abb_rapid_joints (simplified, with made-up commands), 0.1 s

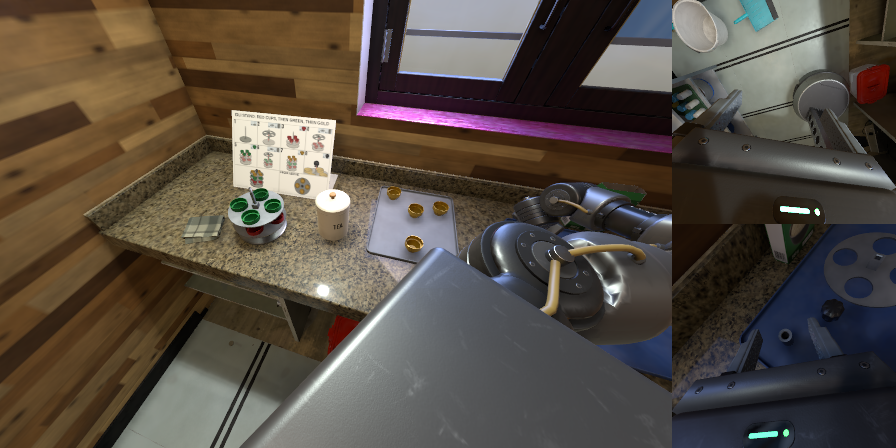R joints 99 131 -114 100 -51 -56 -29, 19 -857 69, -20 -74 -64, -97 26 0, 64. L joints -9 125 8 133 -63 23 144, 338 459 242, 0 0 -100, 0 -100 0, 110. Torso joints 730. Base. Head -43 47. Camera 108 -54 601, 50 -47 -73, -68 -73 0
T_ROB_R: MoveAbsJ [98.6,130.6,-114.5,99.9,-51.5,-55.6,-28.6], v10, fine, tool0;
T_ROB_R: g_MoveTo 64.5;
T_ROB_L: MoveAbsJ [-8.8,125.4,8.0,132.9,-62.9,23.1,143.8], v10, fine, tool0;
T_ROB_L: g_MoveTo 110.0;
Set_torso [729.6];
Set_base [0.0,0.0,0.0];
Set_head [-43.1,46.9];

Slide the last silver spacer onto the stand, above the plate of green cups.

T_ROB_R: MoveAbsJ [98.8,130.1,-115.9,98.5,-49.2,-55.1,-29.8], v60, fine, tool0;
T_ROB_R: g_MoveTo 40.5;
T_ROB_L: MoveAbsJ [-8.9,125.5,8.0,132.9,-62.8,23.1,143.9], v10, fine, tool0;
Set_base [0.1,0.0,0.0];
Set_head [-42.9,47.0];
